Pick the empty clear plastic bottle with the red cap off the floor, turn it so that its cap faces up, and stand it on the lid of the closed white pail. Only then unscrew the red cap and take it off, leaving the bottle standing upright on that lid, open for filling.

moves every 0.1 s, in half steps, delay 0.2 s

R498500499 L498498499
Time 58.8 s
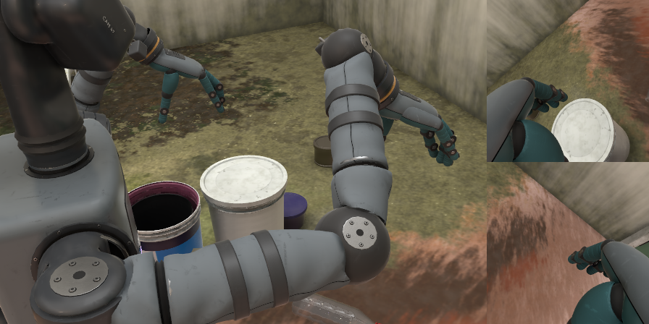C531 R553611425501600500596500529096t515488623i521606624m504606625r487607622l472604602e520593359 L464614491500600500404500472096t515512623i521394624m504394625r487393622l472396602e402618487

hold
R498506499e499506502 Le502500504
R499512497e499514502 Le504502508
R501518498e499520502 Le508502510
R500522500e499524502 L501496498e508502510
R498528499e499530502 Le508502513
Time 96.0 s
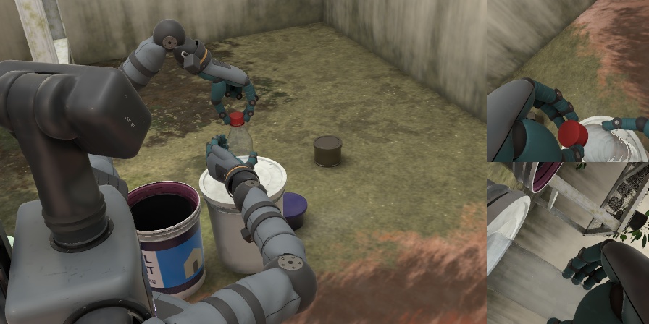C531 R484647504536509593407501536051t515515624i521580625m504580625r488580621l472577609e504633386 L485625505502600501404503472023t515472624i524433625m506433625r490457556l478458551e410620495

L499498497500492500500
L501500498500488500500
L500500500500484500500
L498498499499480502500t504479493
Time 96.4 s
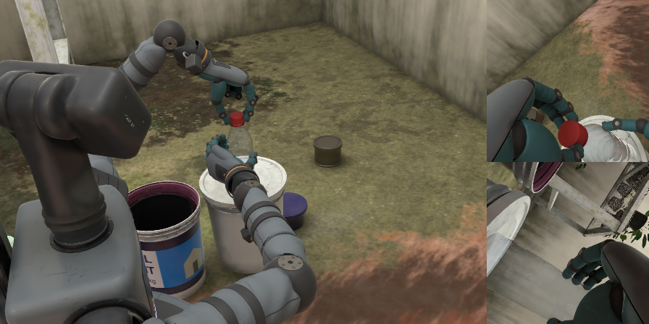C531 R484647504536509593407501536051t515515624i521580625m504580625r488580621l472577609e504633386 L485625505502600501405503468023t514472624i524433625m506433625r490457556l478458551e411620495

L498498499499478502500
L498500499500476500500
L498500499500476500500t507479493m500512495
L500500500499476502500
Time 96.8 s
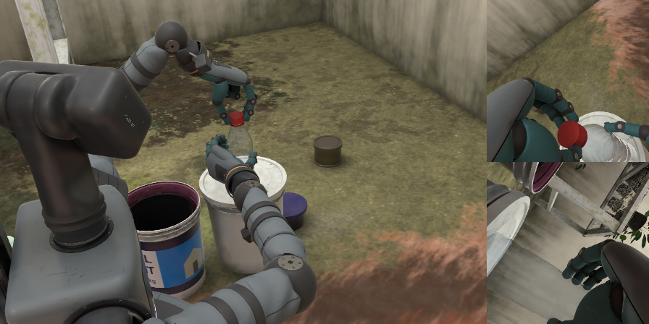C531 R484647504536509593407501536051t515514625i521580625m504580625r488580621l472577609e504633386 L485625505501600501411502454023t512471624i524434625m506433625r490457556l478458551e411619495

L500500500499476502500t510479493
L498500499499476502500
L498500499500478500500
L498500499500478500500t512478493i497510497
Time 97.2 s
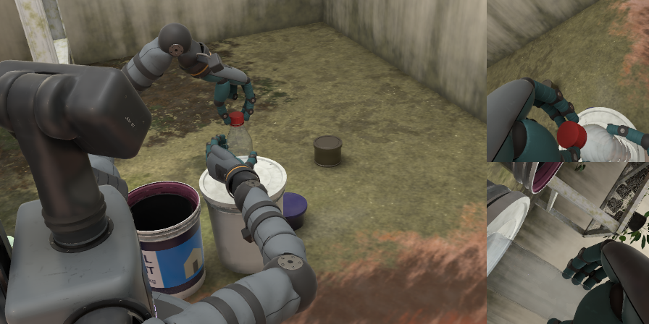C531 R484647504535509593406501535051t515514625i521579625m504580625r488580621l472577609e504633386 L485625505501600500420501439023t510472623i525434625m507432625r490457556l478458551e412617496

L500498500500480500500
Lt514478493
hold
hold
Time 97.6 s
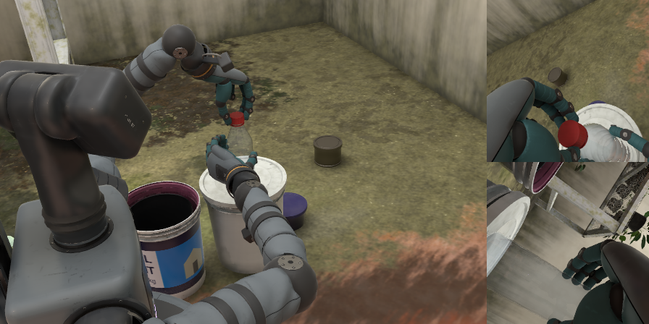C531 R484647504535509593406501535051t515514625i521579625m504580625r488580621l472577609e504633386 L485625505501600500430501429023t510471623i524434625m506433624r490457556l478458551e414616496

Rt502533491i500483497m500492498r500496500 Lt515469487i497515495m499516493
Rt502536490i500481497m500491498 Lt515467486i497516495m499517493
Rt502537489i500480496m500489498r500495500l500498500 L498500499499496502500t515466486i497517495
L498500499499494502500
Rt502534491 L498500499502492501500
Rt501531492i499482497m500491498 L498500499502488501500
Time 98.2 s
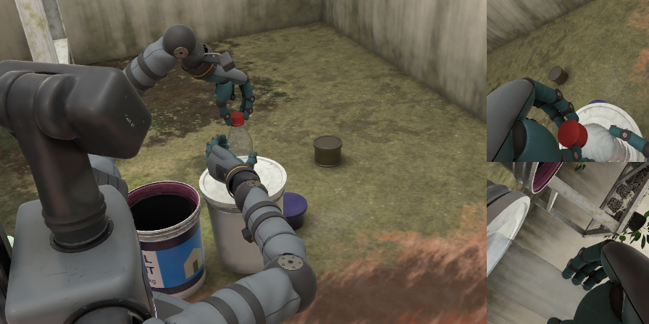C531 R484647504535509593406501535049t515515624i521579625m504580625r487580621l472576609e504633386 L485625505500600500430500428022t512471624i525434625m506433624r490457556l478458551e414616496

Rt501528493i499484498m500492499 L498500499500484500500t515466485i496517494m499518492
Rt501525494i500486498m500493499r500497500 L498500499500480500500
Rt501523495i500487498m500494499 L498498499500478500500
Rt501521496i500488499 L499500497500478500500
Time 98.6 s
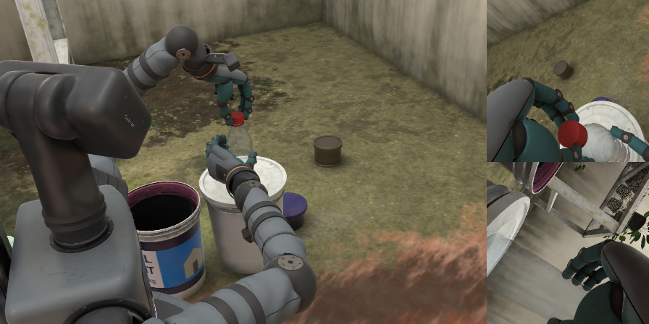C531 R484647504535509593406501535049t515515625i521579625m504580625r487579621l472575609e504633386 L485625505500600500437500423022t512471624i524434625m506433624r490457556l478458551e415615496

L501500498500476500500
Rt500524495i500487498 L501500498502476501500t511466485m499515493
Rt500528494i500485498m501493499r501497500 L499500497502476501500t503467486i498520493m500512495
Rt500532492i500483497m501492498r501496500 L499500497500476500500t497468486m500509495
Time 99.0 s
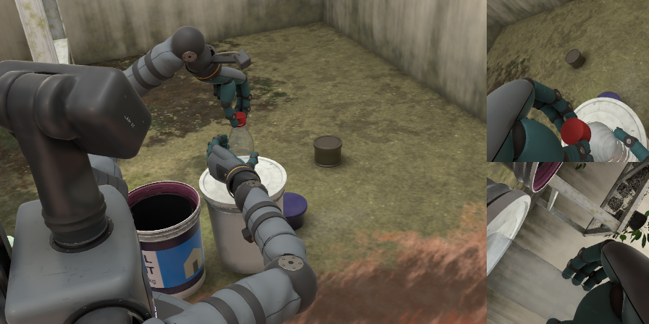C531 R485647504536509593407501536051t516514624i521579625m504579625r487579622l472575609e504633386 L485625505500600500451500413021t525471624i523432625m506438623r490457556l478458551e417612496

Rt500534492i500482497m501491499 L501500498500478500500t495469487i499521493m500509496
L501500498500478500500t494469487
Rr500496499 L501500498499480502500
Rt500532492i499483497m500492498 L500500500499480502500t495468486e507480497
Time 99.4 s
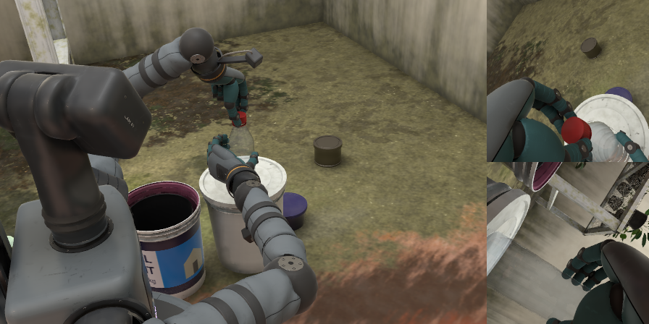C531 R485647504536509593407501536050t516514624i521579625m504579625r488579622l472575609e504633386 L485625505500600501467501406020t526470624i523431625m505438623r490457556l478458551e420610496

Rt500530493i499484497m500493498 L500500500500482500500
Rt499528494i499485498 L500500500500486500500e502476494
Rt500527494i500486498 L500500500500490500500t497468487
Rr501497500
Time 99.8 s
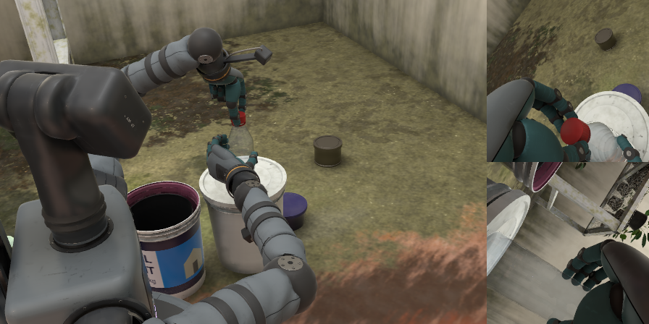C531 R485647504536509593407501536050t515514625i521579625m504579625r487579622l472575609e504633386 L485625505500600500481500402021t521471624i524431625m505437624r490457556l478458551e422606496

Rm500493499
hold
Lt499468486
Lt500470488i497517495m500512494
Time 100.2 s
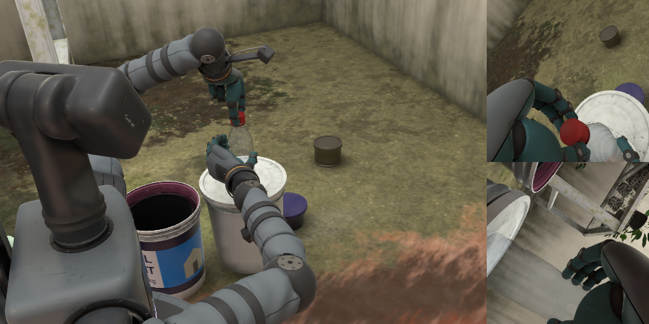C531 R484647504536509593407501536050t515514624i521579625m504579625r488579622l472575609e504633386 L485625505500600500484500401022t519471624i524432625m505437624r490457556l478458551e422603495

Lt497485497i497504501m500515489r500500501
Lt497506502i497484503m500523473r500501502l500501501
Lt497527502i494469500m500520461r500501503l500500503
Lt499533499i496465497m501515458r500501505l501502506
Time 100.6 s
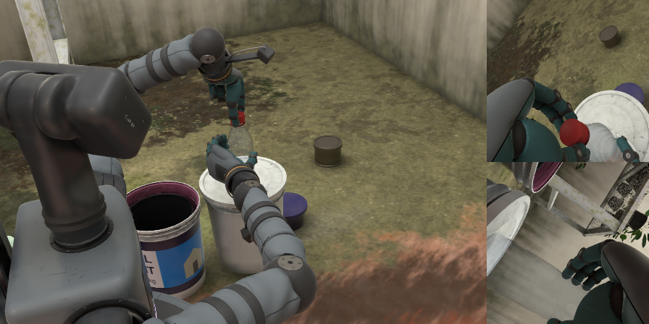C531 R484647504536509593407501536050t515514624i521579625m504579626r488579622l472575609e504633386 L485625505500600500484500401023t518473625i522432626m505437623r490457556l478458551e422603495

L501490498i495478496m501507470r500501504l501502507
Rt506527494i500483497r500497499 Lt500517496i497490497m501503486r500503504
Lm500501493r500502504
Lm500501495l500500501
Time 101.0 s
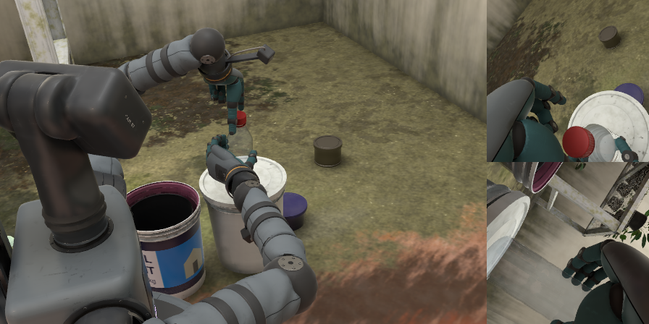C531 R484647504536509593407501536051t511514624i521581626m504579626r488578622l472575609e504633386 L485625505500600500484500401065t516506625i516396624m506455580r490459562l479461558e422603495

Rt505531493i499480497m500492498 L499500497502502501500t500492501i500505502r500499503
Rt505532493 L499498497503506502500
L501498496503510502500t500491501i500509501
L501498491505514503500t500494500
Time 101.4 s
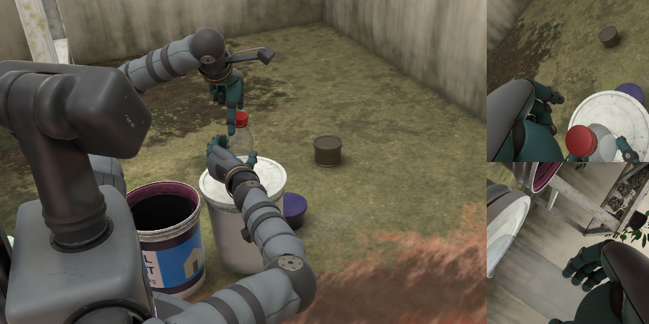C531 R484647504536509593407501536050t513515624i521581625m504579625r488577621l472575609e504633386 L485625505499600501483501401066t515508624i515397624m506457574r490460565l478461559e422603495

L502498489508516503500t500495500i500509500
Rt504530493 L501498491508518503500t500495500
L501498491507518504500t500494500i500509500
L503496492507518504500t500494500i500505500
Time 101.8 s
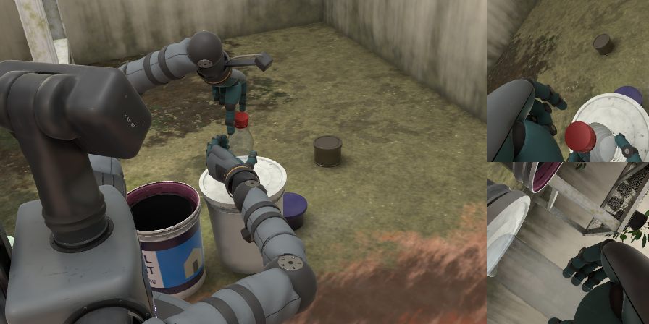C531 R484647504536509593407501536050t514515624i521581625m504579625r488577621l472575609e504633386 L486625503497600506472505404052t515499624i515407625m506457574r490460566l478461559e421604495

L503494492508520503500t500490500i500509500
L503496492508518503500t500495500i500506500
L503498492507514504500t500492500i500510500
L502498494505512503500t500496500i500505500
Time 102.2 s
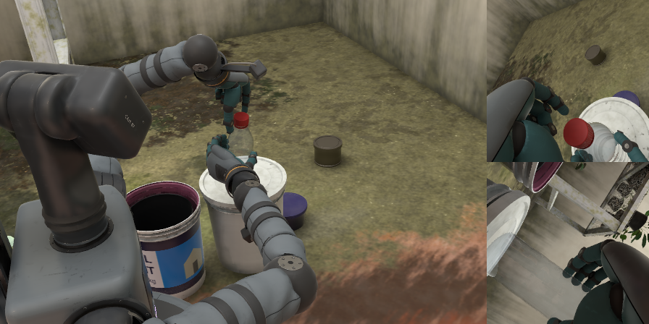C531 R484647504536509593407501536050t515515624i521581625m504579625r488577621l472575609e504633386 L486624502496599512458509410039t515490624i515416625m506457574r490460566l478461559e420605495

L501496496503508499500i500505500
L499498497t500497500
L499498497500500500500t500497500
Lt500498500i500503500
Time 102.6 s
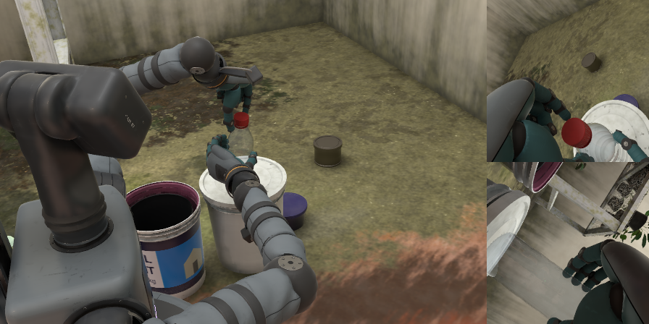C531 R484647504536509593407501536050t515515624i521581625m504579625r488577621l472575609e504633386 L487624501495599515451511413030t515485624i515423625m506457574r490460566l478461559e420605495

Lt500494499i500508499m500500498r500500498l501500499
L503500499502500504500t500499500i500502500m500499500r500500499l501500500
L506500499502500511500i500498500r500500501
L507498497502500511500t500500501i500497500m500500502r500500501l500500501
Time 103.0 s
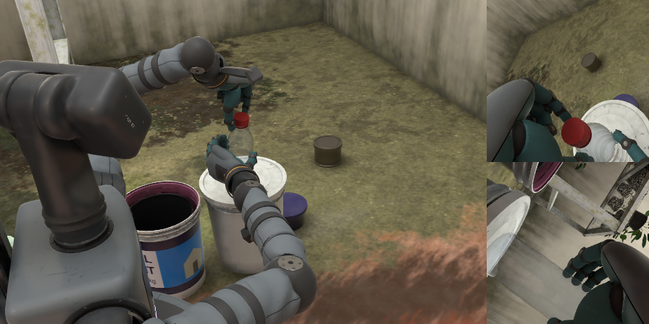C531 R484647504536509593407501536050t515515624i521581625m504579625r488577621l472575609e504633386 L487624501494599515451511413023t515481624i515428625m506457573r490460565l479461559e420605495

L506498499t500499500
hold
hold
Lt500497500i500501500
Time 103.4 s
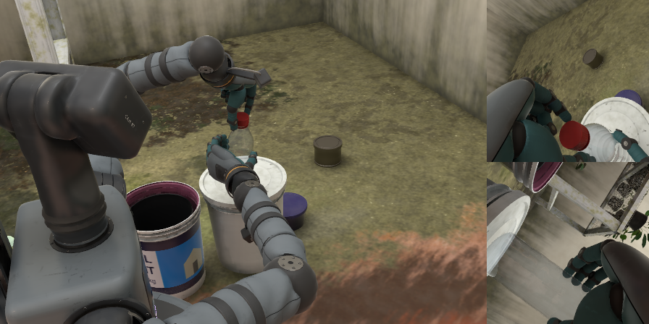C531 R485647504536509593407501536050t515515624i521581625m504579625r488577621l472575609e504633386 L488624501489598516451509413024t515481624i515426625m506457574r490460566l479461560e422602495

Lt500495500i500507500
Li500510500
Lt500496500i500506500
Lt500496500i500504500
Lt500497499i500502499m500500499
Lt500495499i500505499m500500497r500500497l500500498
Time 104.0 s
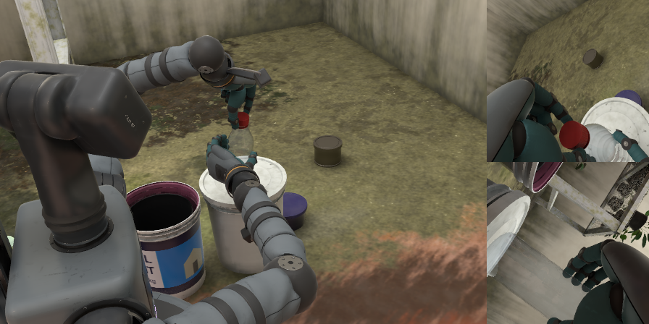C531 R484647504536509593407501536050t515515624i521581625m504579625r488577621l472575609e504633386 L488624501489598516451509413017t515476624i515433625m506457574r490460566l479461560e422602495

hold
Lt500494499i501506499m500500497r500500497l501500497
Lt500493499i501506499m500500497r500500497
Lm500500497r500500497l501499498
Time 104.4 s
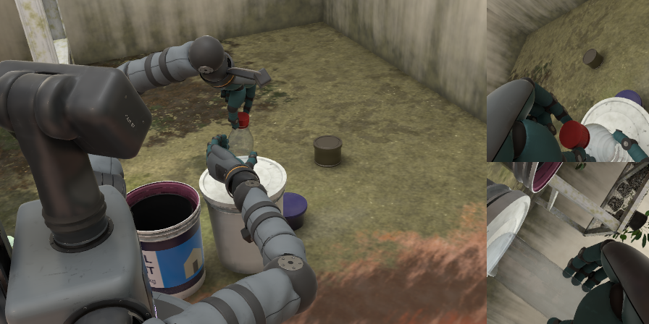C531 R484647504536509593407501536050t515515624i521581625m504579625r488577621l472575609e504633386 L488624501489598516451509413015t515475624i515433625m506457571r490460563l479461557e422602495

Rt502523496i500485498m500494499r499499500 Li500507499m500500497r500500497l500500498
Rt501508500i500495500m500498500r500499500 Lm500500497r500500497l500500498
Rt500499500i500501500m500501500r500501500l500501500 Li501507498m500500497r500499498l500500498
Rt500499500i500501500m500501500r501502500l500502500 Lt500493498i501507498r500499498l500499498
Rt500499500i500502500m500502500r500503500l500503500 Lm500499498
Rt500499500i500502500m500502500r500503500l500503500 Lt500492498r499499498l500499499
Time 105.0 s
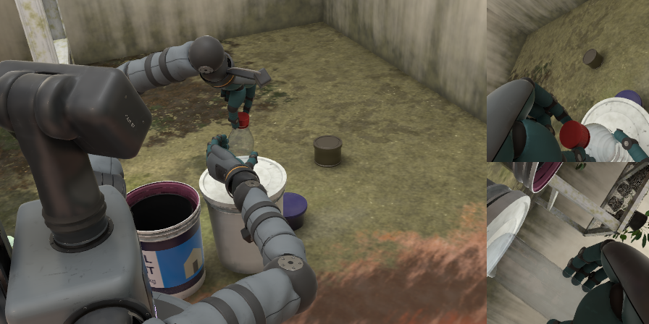C531 R484647504536509593407501536053t515513625i521582626m504580626r488577621l472575609e504633386 L488624501489598516451509413015t515475624i515433625m506457567r490460559l479460554e422602495

Rt500495500i500505500m500506500r500506500l500507500
Rt500492500i500507500m500507500r500508500l500512500 Li501508498m500499499r500499499l500499499
Rt500495500i500505500m500504500 Lr500499499l500499499
Ri500501500 Lm500500499
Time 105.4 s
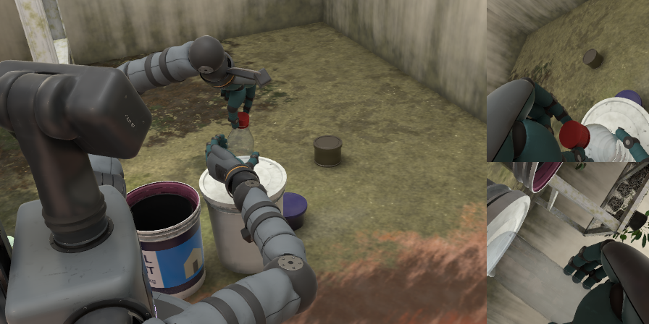C531 R484647504536509593407501536062t515509625i521587626m504585626r488583621l472582609e504633386 L488624501489598516451509413015t515475624i515433625m506456565r490458557l478459552e422602495

Rt500501500i500497500 Lm500500499r500499499
hold
hold
hold
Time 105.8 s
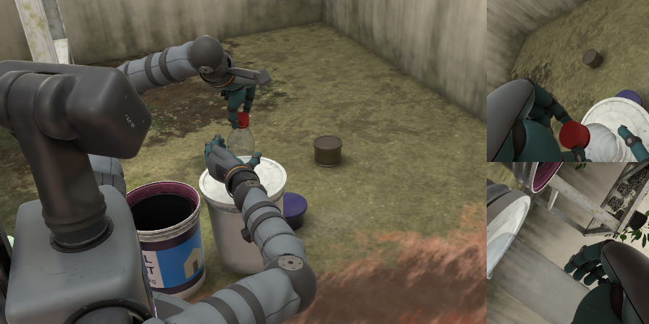C531 R485647504536509593407501536068t515505625i521589626m504587626r488587621l473589609e504633386 L488624501489598516451509413015t515475624i515434625m506455563r490457556l478458552e422602495

hold
hold
hold
L497500501498500499500
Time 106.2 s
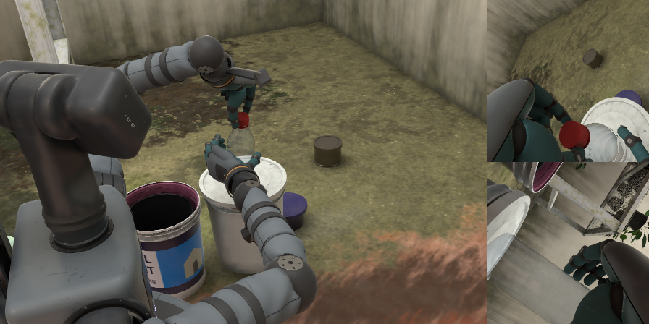C531 R485647504536509593407501536067t515506625i521588626m504587626r488587621l473589609e504633386 L488624501489598516451509413015t515475624i515434625m506455563r490457556l478458552e422602495

L495500504497500498500
L495498504493500496500
L494498506492500494500
L493498507492500494500
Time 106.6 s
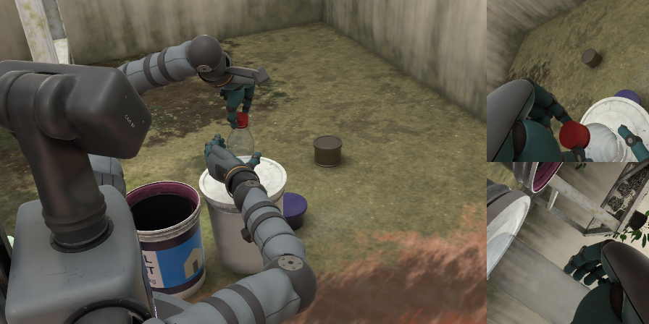C531 R484647504536509593407501536067t515506625i521588626m504587626r488587621l473589609e504633386 L487624502490598514451508413015t515475624i515434625m506455563r490457556l478458552e422603495

L494498508492500494500
L494498508492500494500
L494498508492500494500
L496500507492500494500
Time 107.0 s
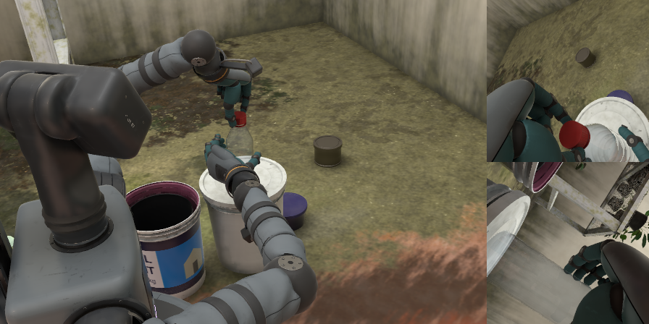C531 R484647504536509593407501536067t515506625i521588626m504587626r488587621l473589609e504633386 L486624504494600507451504413015t515475624i515434625m506455563r490457556l478458552e419606495

L496500507493500496500
L495500504493500496500
L496500502495500497500
hold
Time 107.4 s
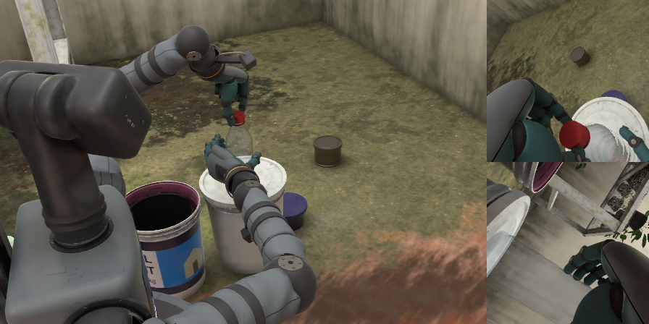C531 R484647504536509593407501536067t515506625i521588626m504587626r488587621l473589609e504633386 L485625505498600501451500413015t515475624i515434625m506455563r490457556l478458552e417608496

hold
hold
L499498497501500498500
L499500497
hold
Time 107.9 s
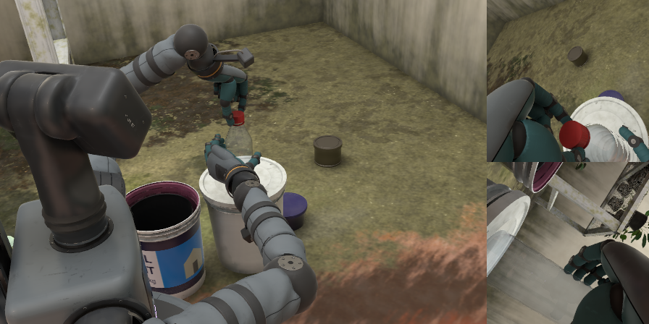C531 R484647504536509593407501536067t515506625i521588626m504587626r488587621l473589609e504633386 L485625505499600500451499413015t515475624i515434625m506455563r490457556l478458552e417610496

L498502499
hold
hold
L499502497
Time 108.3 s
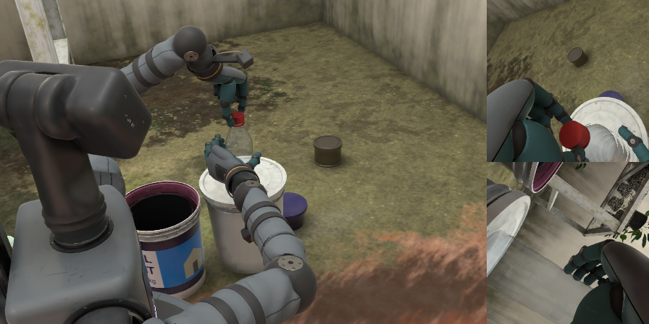C531 R485647504536509593407501536067t515506625i521588626m504587626r488587621l473589609e504633386 L485625505500600500451500413015t515475624i515434625m506455563r490457556l478458552e416610496

hold
hold
hold
L500498500
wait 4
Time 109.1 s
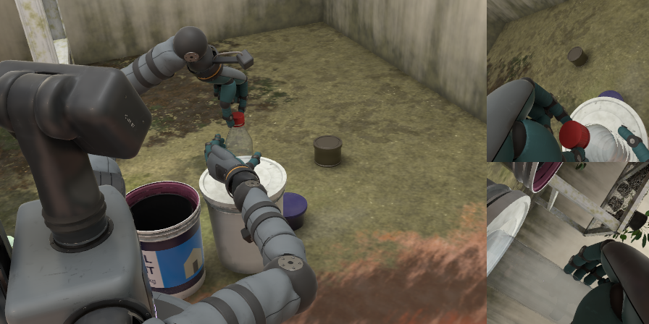C531 R484647504536509593407501536067t515506625i521588626m504587626r488587621l473589609e504633386 L485625505500600500451500413015t515475624i515434625m506455563r490457556l478458552e416610496

Rt500503500i500498500m500498500r500498500l500499500
R498498499i500499500
Rt500499500i500500499l500501500
Rt500501500i500499500l499502499
Rt500508500i500496500m500497499r500498500l499500499 L498500499
Rt500502499l499500499
Rt500501500i500498500m500498500l499500499
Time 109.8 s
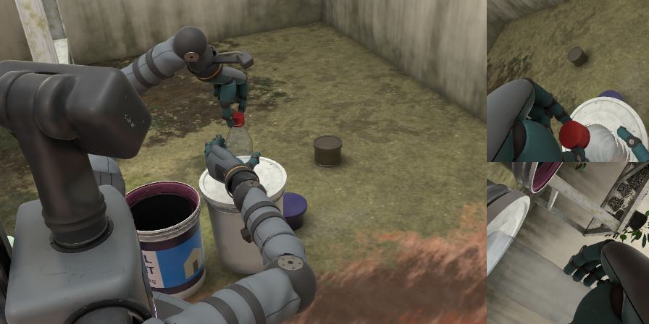C531 R484647504536509593407501536064t515507625i521587625m504586626r488586621l473587610e504633386 L485625505500600500451500413015t515475624i515434625m506455563r490457556l478458552e416610496

Rt500499500i500499500l499501499
Rt500504500i500496500m500496500r500496500l499504498
Rt501506500i500497500m500499500l499500498
Rt501514499i500493500m500497500r500495500l499499498
Rt501520497i500490499m500495499r500498500
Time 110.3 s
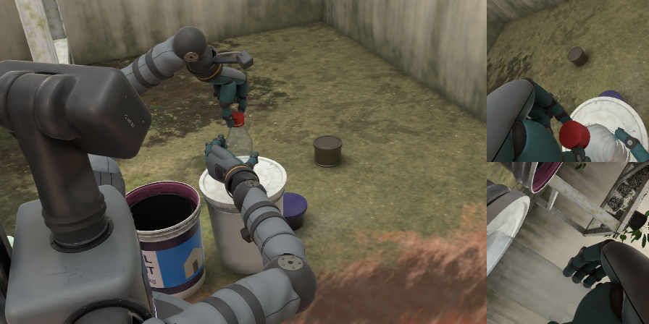C531 R484647504536509593407501536056t515512625i521582625m504582625r488582621l473582611e504633386 L485626505500600500451500413015t515475624i515434625m506455563r490457556l478458552e416610496

Rr500497500
Rt501520497i500488499m500492499l500497500
hold
Ri500488499r500497500
Rr500497500
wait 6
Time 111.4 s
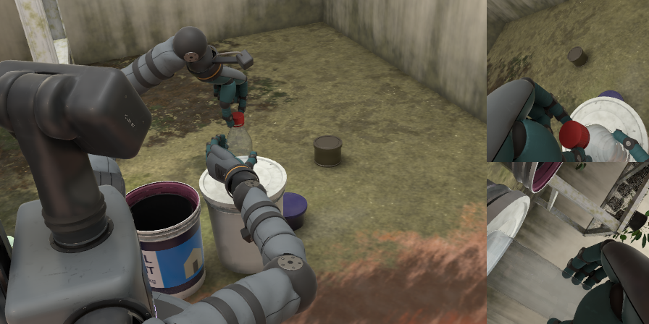C531 R484647504536509593407501536051t515514624i521580626m504580625r488580622l473578609e504633386 L485625505500600500451500413016t515475624i515434625m506455564r490457557l478458552e416610496

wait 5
Lt501493499i501507499
hold
hold
Lm500500501r500500501
hold
Li501506498
hold
hold
hold
hold
L499498497501490498500
L499498497499476497500
L500498500500470500500
L500498500500470500500
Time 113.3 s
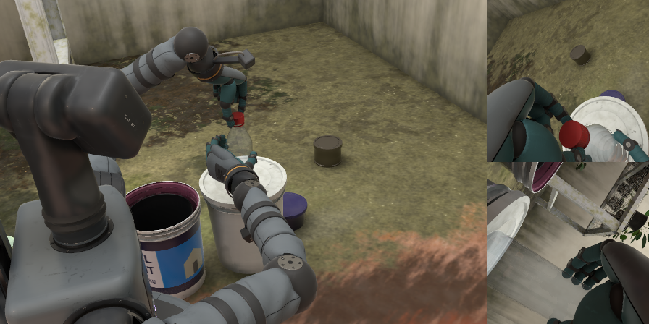C531 R484647504536509593407501536051t515514624i521580626m504580625r488580622l473578609e504633386 L485625505500600500456500410016t514475624i515433625m506455564r490457557l478458552e417610496

L500500500500470500500
L498500499500470500500
L498498499500470500500
L500498500500470500500
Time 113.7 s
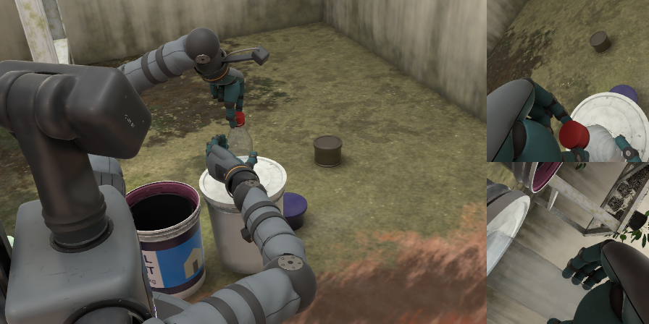C531 R484647504536509593407501536051t515514625i521580626m504580625r488580622l473578609e504633386 L485625505500600500478500402016t514475624i515434625m506455564r490457557l478458552e420605495

L500500500500470500500
L501500498500470500500
L499498497500470500500
L498498499500470500500
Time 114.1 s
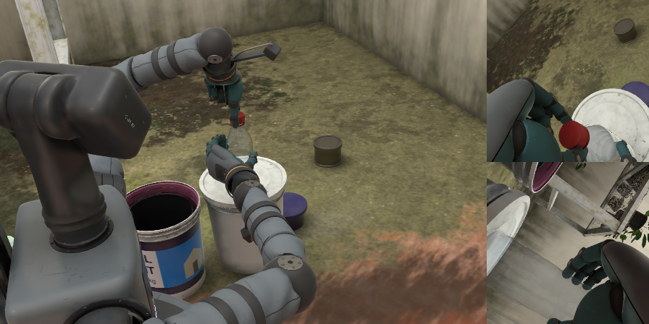C531 R484647504536509593407501536051t515514625i521580626m504580626r488580622l473578609e504633386 L485625505501600500501500400016t514475624i515434625m506455564r490457557l478458552e423600494

L500498500500470500500
L500498500500470500500
L498498499500470500500
L498498499500470500500t503493499
